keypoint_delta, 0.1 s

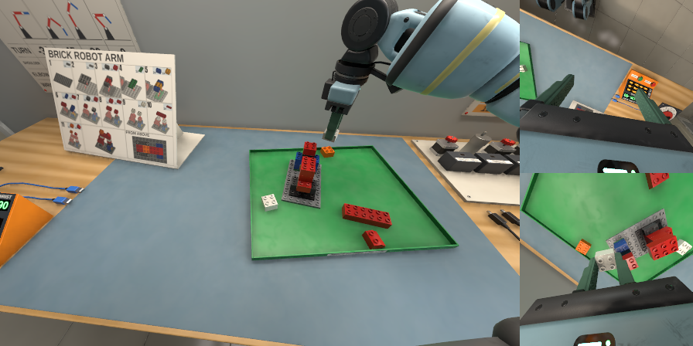R 184 238 388, 0 100 1, -52 1 -85, 30. L -364 46 58, 0 100 0, -100 0 -9, 110. Base. Head -5 45. Camera 365, 0 71 70, 100 0 0

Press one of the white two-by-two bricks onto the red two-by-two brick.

R464495486481500475520499520 L500500500 B500500500
